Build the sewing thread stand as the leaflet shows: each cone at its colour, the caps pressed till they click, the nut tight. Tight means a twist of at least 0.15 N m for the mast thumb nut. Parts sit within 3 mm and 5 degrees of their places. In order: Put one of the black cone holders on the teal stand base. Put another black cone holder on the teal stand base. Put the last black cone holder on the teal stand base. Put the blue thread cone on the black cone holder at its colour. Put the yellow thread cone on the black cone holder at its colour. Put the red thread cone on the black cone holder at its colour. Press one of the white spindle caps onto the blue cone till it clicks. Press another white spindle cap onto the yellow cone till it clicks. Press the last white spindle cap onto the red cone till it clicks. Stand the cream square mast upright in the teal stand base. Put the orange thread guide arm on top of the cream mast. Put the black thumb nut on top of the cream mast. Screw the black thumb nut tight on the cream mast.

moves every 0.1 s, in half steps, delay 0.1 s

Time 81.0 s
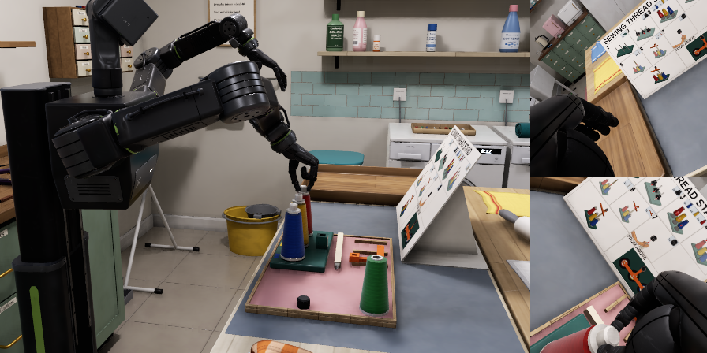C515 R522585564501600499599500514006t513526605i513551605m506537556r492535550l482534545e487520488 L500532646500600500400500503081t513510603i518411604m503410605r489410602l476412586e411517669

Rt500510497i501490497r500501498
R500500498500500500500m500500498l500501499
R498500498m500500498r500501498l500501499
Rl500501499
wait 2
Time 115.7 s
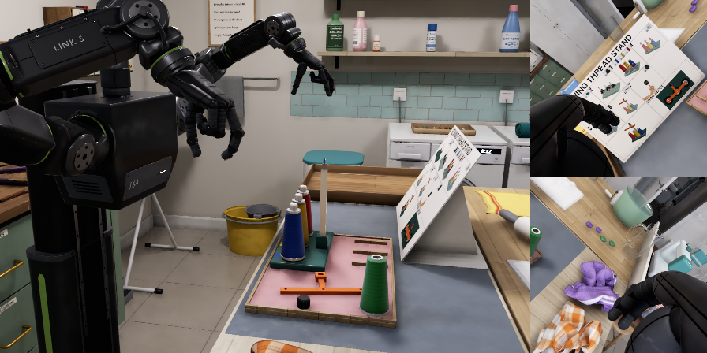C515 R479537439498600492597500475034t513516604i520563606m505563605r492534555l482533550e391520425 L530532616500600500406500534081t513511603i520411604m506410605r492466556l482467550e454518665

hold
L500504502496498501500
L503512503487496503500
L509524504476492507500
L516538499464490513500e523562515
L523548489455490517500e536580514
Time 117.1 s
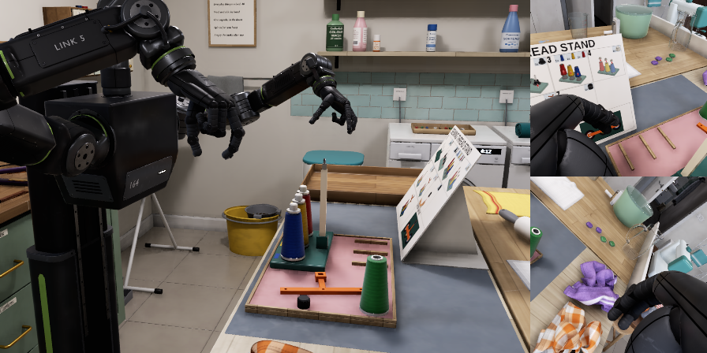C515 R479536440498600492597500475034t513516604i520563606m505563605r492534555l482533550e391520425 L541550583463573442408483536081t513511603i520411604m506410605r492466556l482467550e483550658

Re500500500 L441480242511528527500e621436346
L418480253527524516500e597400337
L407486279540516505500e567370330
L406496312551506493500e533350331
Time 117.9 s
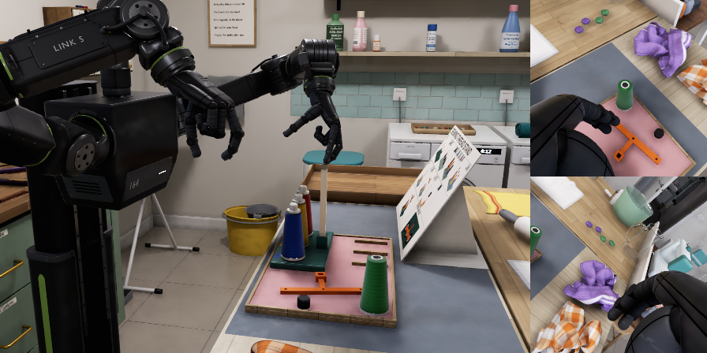C515 R479537439498600492597500475034t513516604i520563606m505563605r492534555l482533550e390520425 L519549510446581476418456538081t513511603i520411604m506410605r492466556l482467550e508516604

L513490476540466447500e406382396
L526478493532466448500e405402412
L532470505525468450500e409424427
L532466513520470457500e421442442
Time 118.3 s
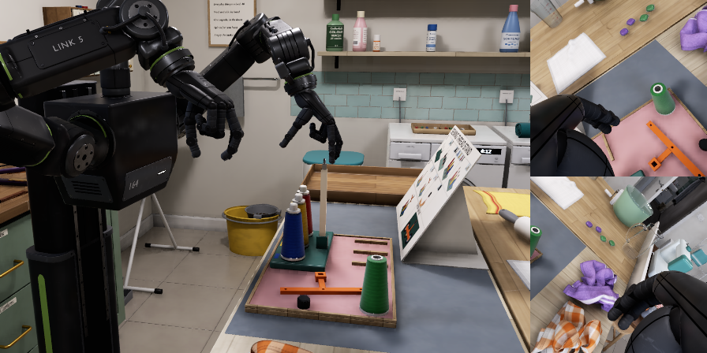C515 R479537439498600493597500475034t513516605i520563606m505563605r492534555l482533550e390520425 L521549504475596492404476511081t513511603i520411604m506410605r492466556l482467550e493494585

L528466514514476464500e436460455
L520474512507484475500e455476470
L509484508
hold
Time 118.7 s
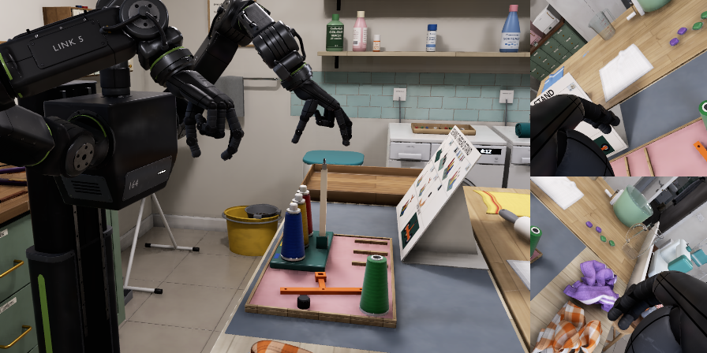C515 R479537439498600493597500475034t513516604i520563606m505563605r492534555l482533550e391520426 L526544506497600500400497495081t513511603i520411604m506410605r492466556l482467550e481486577

L499498504500500498500
hold
hold
hold
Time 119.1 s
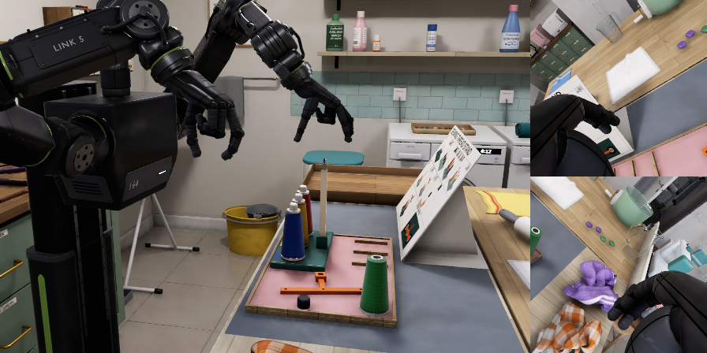C515 R479537439498600493597500475034t513516605i520563606m505563605r492534555l482533550e391520426 L527544506500600500400500494081t513511603i520411604m506410605r492466556l482467550e480485576

hold
L499498504
L499498506
hold
L497498505
hold
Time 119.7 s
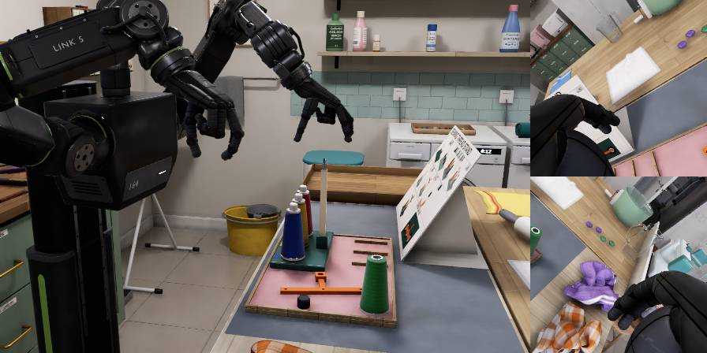C515 R479537439498600493597500475034t513516604i520563606m505563605r492534555l482533550e391520426 L527543506500600500400500494081t513511603i520411604m506410605r492466556l482467550e480485577

hold
hold
L499524504t500498501i500502501m500503500
L499552504t500493502i500506502m500504501l500500499
L499588504t500498501i500505501m500502500e537530492
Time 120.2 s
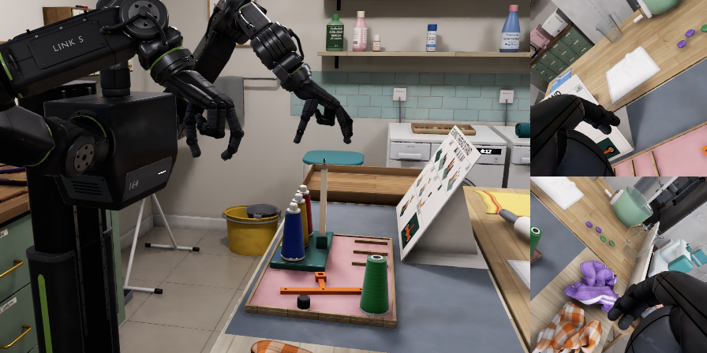C515 R479537439498600493597500475034t513516604i520563606m505563605r492534555l482533550e391520426 L527546506500600500400500494081t513509604i520412605m506412605r492466556l482467550e480485577

L498610502t500495500i500507500m500506499e552544489
L498624502t500491500i500509499m500511499e564558489
L498628502t500490500i500510499m500512500l500500501e563566485
L497628503t500492499i500511500m500513500e563574485
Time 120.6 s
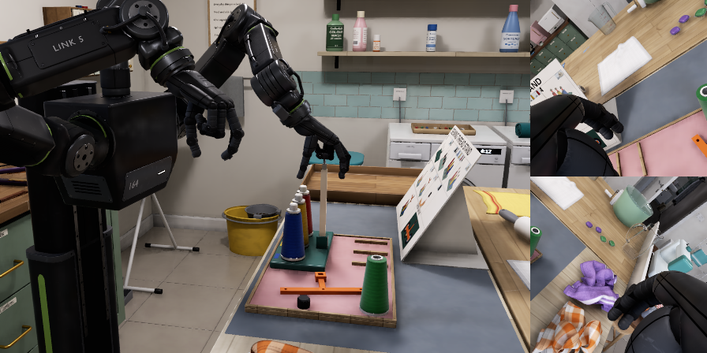C515 R479537439498600493597500475034t513516604i520563606m505563605r492534555l482533550e391520426 L527565506500600501400500494065t513500606i520423605m505422605r492466555l482467550e487492575

L497628503t500494499i500512500m500512500e559578482
L499628506t500490499i500505500m500510500e557586482
L499630504t500489500i500505500m500505500e551590480
L499626504t500494500i500504500m500503500l501500499e547596482
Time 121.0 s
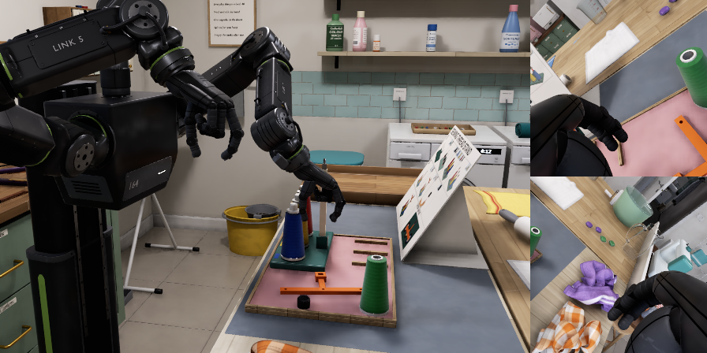C515 R479537439498600493597500475034t513516604i520563606m505563605r492534555l482533550e390520425 L527587506500600501400500494042t513490604i520434605m505436605r492466555l482467550e498505572

L499618504t501482497i499513498m500510497r500500498l501500498e540594484
L497594503t500498500i500501500m500501500r499500500l501500500e528576486
L498568502t500490498i500504499m500504499r500500499l500500499
L498538502t499506501i501495501m500495502r500500501l500500501
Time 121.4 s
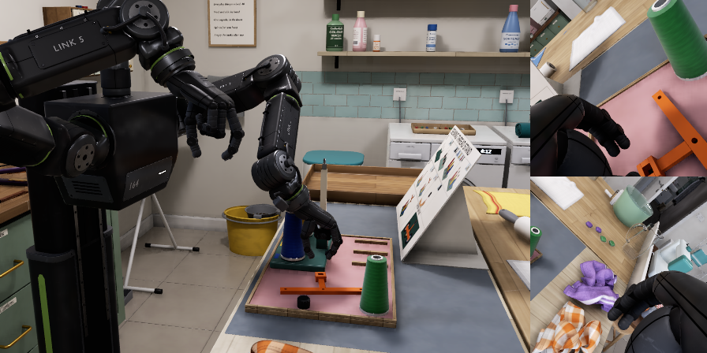C515 R479537439498600493597500475034t513516604i520563606m505563605r492534555l482533550e390520425 L527607506499600501400500494025t513479604i519441605m505441604r491466555l482467550e505520569

hold
hold
Li500498500
hold
L500502502500502500500
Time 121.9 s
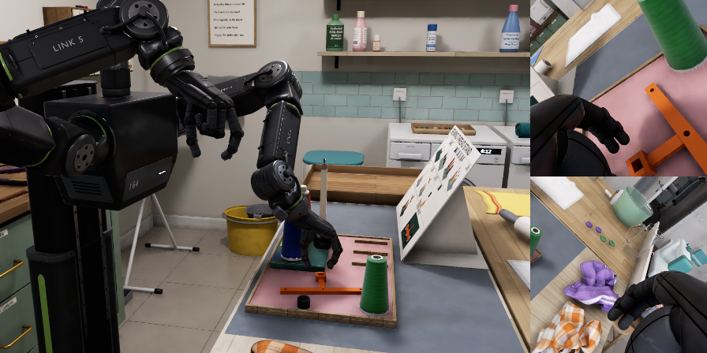C515 R479537439498600493597500475034t513516604i520563606m505563605r492534555l482533550e390520425 L527610506500600500400500494033t512483604i520438605m506437606r492466555l482467550e506524568

L501514504498508500500e509520506
L501526504498512498500e517536516
L501534504
L501534504500506500500t500497500i500502500m500503500
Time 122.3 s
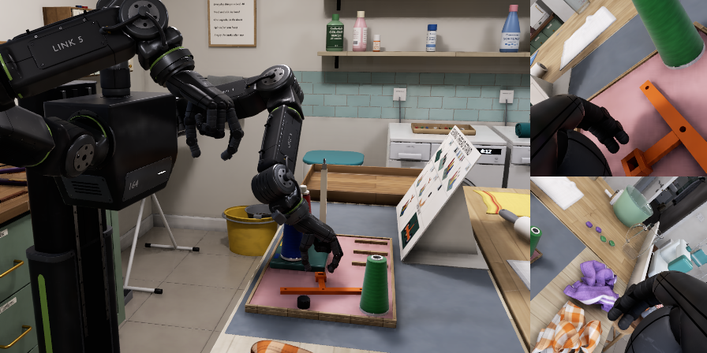C515 R479537439498600493597500475034t513516604i520563606m505563605r492534555l482533550e390520426 L527613506500600500400500498034t512483604i520437605m506437606r492466555l482467550e507526570

L500526502t500491500i500508500m500509500
Lt500488500i500511500m500513500
L498504502t500496500i500505500m500501499
L497502503t501494498m500503498r500500499l500500499
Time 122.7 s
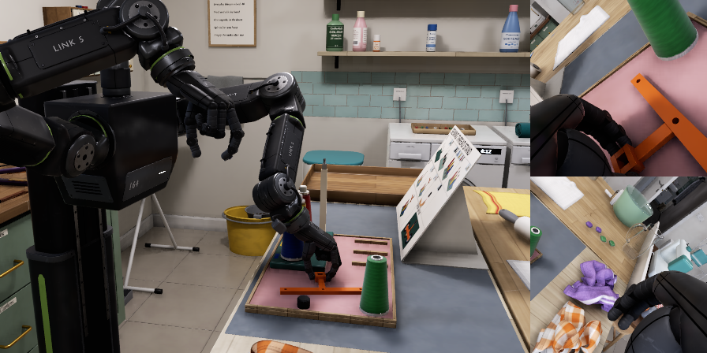C515 R479537439498600493597500475034t513516604i520563606m505563605r492534555l482533550e390520425 L528617506500600500400500500019t512476605i520445606m506445606r492466555l482467550e508531570

Lt502485495i499505498m499507496r500500497l500500498
Lt503480493i498510497m499511496l501500498
Lt502481493l501500498
L497498503500502500500t502481493i499511497m500512496r500500498l501499498
L497482503500508500500r500500498e505498515
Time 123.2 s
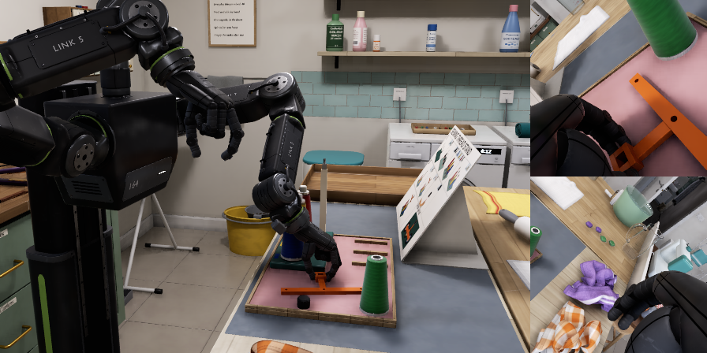C515 R479537439498600493597500475034t513516604i520563606m505563605r492534555l482533550e390520425 L527617506500600500400500500017t513474604i520444605m505445605r492466553l483467548e508531570

L499462504498516500500r500500498l500500498e509494533
L501434506498526500500m499511496r500500498l500500498
L499418512498536500500
L501408516498542500500r500500498l500500498
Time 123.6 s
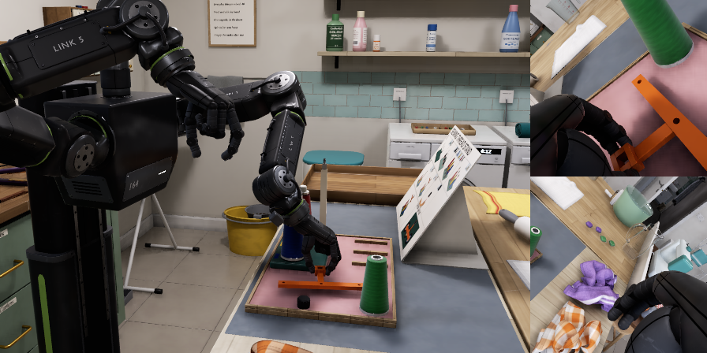C515 R479537439498600493597500475034t513516604i520563606m505563605r492534555l482533550e390520426 L527612507500600499400500508017t513475604i520445605m506445605r492466550l482467545e509529575

L502410521498546502500
L502414527498546502500e495450581
L503420531498546502500e492458582
L503424533498546502500r500499499l500499499e488462581
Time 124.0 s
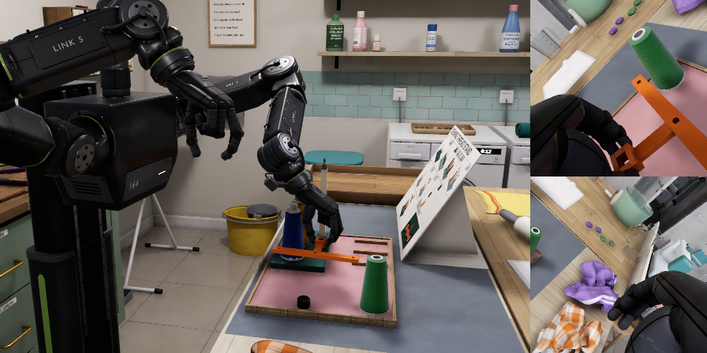C515 R479537439498600493597500475034t513516604i520563606m505563605r492534555l482533550e390520426 L528597510500600498406500534017t513475604i520445605m505445605r492466548l482467544e509520588

L502428537498546502500
L504432540498546502500
L505436544498546502500
L507438544498546502500t501480493r499499499l500499500
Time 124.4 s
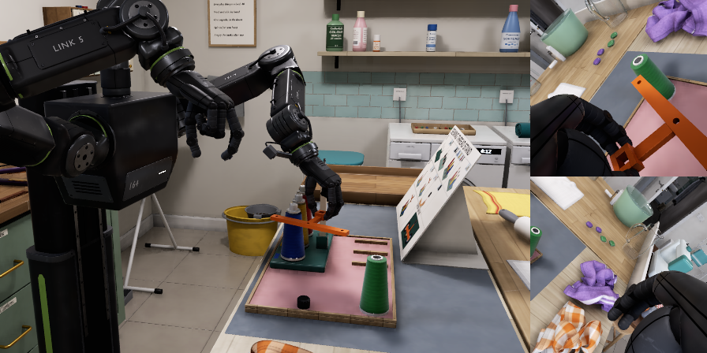C515 R479537439498600493597500475034t513516604i520563606m505563605r492534555l482533550e390520425 L528584515499600497419501559017t513475604i520445605m505445605r492466548l482466543e507514602

L505438544498546502500
L505438544498546502500
L504440546498546502500
L506440546497546503500
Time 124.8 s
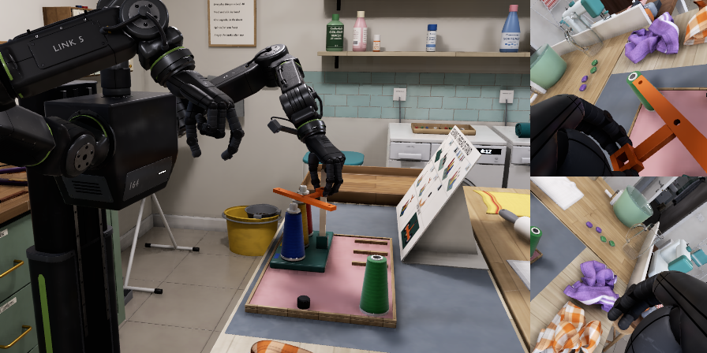C515 R479537439498600493597500475034t513516604i520563606m505563605r492534555l482533550e390520425 L529574523497600497438501579017t512475604i520445605m505445605r491465547l482465543e504514616

L506440546499546504500
L506440546499546504500
L505440544500546502500e496518528
L505446544500546502500e498516518
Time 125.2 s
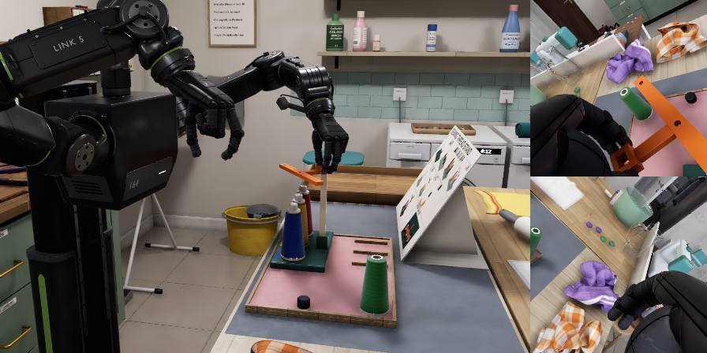C515 R479537439498600493597500475034t513516604i520563606m505563605r492534555l482533550e390520425 L530563530495600497462501592017t512475604i520445605m505445605r491465547l481465543e503518625

L505452542500546502500e500512510
L506460540499548504500
L504470538501548504500
L503490533502546502500e507514495
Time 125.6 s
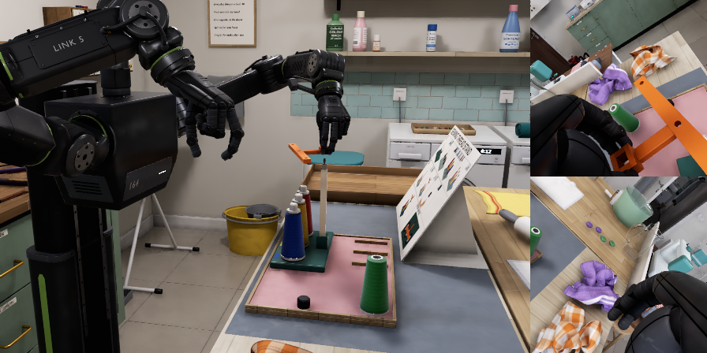C515 R479537439498600493597500475034t513516604i520563606m505563605r492534555l482533550e390520425 L532554538493600498489502599017t512475604i520445605m505445605r491465547l481465543e502521629

L500508527500544502500e510514490
L500526518500536502500
L498534510502526502500
L499528506502514500500
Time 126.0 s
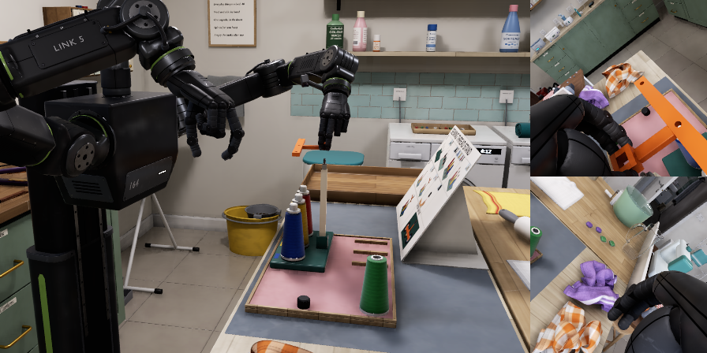C515 R479537439498600493597500475034t513516604i520563606m505563605r492534555l482533550e390520425 L532555543492600499515502599017t512475604i520445605m505445605r491465547l481465543e504524628

hold
L498504502500502500500
Lt503480493m499510496r500499500
hold
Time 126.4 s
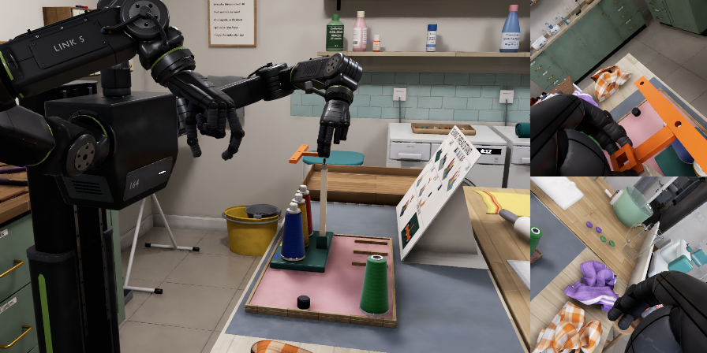C515 R479537439498600493597500475034t513516604i520563606m505563605r492534555l482533550e390520425 L532558543491600501521501598017t512475604i520445605m505445605r491465547l481465543e505526627

hold
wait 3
L498498500
hold
hold
